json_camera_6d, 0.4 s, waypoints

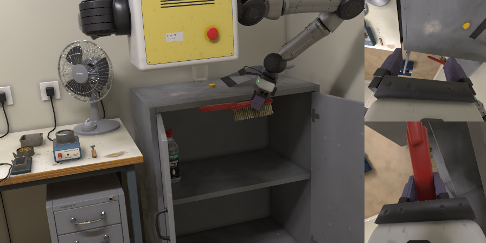R 283 -67 1709, -39 88 25, 0 -27 96, 36. L -81 -396 1830, 7 96 27, 96 -14 25, 94. Base. Camera 1298, -7 -96 -27
{"right": {"position": [0.283, -0.067, 1.709], "rotation": [-0.919, -0.378, -0.111, -0.003, -0.275, 0.962], "gripper": 0.036}, "left": {"position": [-0.081, -0.396, 1.830], "rotation": [-0.279, -0.240, 0.930, 0.958, -0.141, 0.251], "gripper": 0.094}, "base": [0.000, 0.000, 0.000]}

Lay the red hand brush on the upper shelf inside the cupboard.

{"right": {"position": [0.279, 0.065, 1.790], "rotation": [-0.821, -0.525, 0.227, 0.415, -0.273, 0.868], "gripper": 0.000}, "left": {"position": [-0.082, -0.396, 1.830], "rotation": [-0.279, -0.240, 0.930, 0.958, -0.141, 0.251], "gripper": 0.094}, "base": [0.000, 0.000, 0.000]}
